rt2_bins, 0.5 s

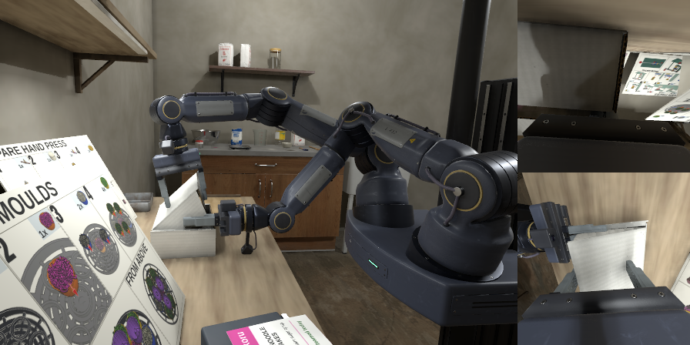R 599 -130 129, -20 -1 -98, 98 7 -20, 82. L 588 -70 90, 100 7 -2, -7 100 1, 2. Base. Camera 515 718 346, -11 -98 -17, -99 11 3

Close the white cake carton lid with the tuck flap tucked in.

0 111 127 129 128 128 128 66 111 126 128 128 128 127 254 128 128 128
